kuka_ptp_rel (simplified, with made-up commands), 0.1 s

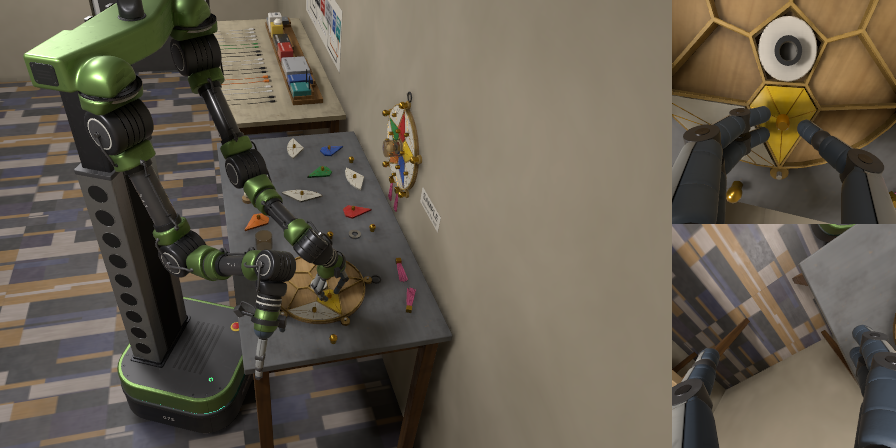R joints 20 17 102 -38 -101 -123, 520 -451 972, 0 0 -100, 0 100 0, 126, tips 0 -75 146, 12 74 147, -12 74 147. L joints -39 37 48 -40 -81 -93, 598 -107 844, 0 0 -100, 74 68 0, 26, tips 0 22 146, 12 -21 146, -12 -21 147. Torso joints 668. Base. Camera 839 -1263 2110, -15 75 -64, 97 23 4

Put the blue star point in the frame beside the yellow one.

L: PTP_REL {A1 0.33, A2 -0.95, A3 3.27, A4 0.11, A5 -2.29, A6 -1.03}
L: GRIP(26.1)
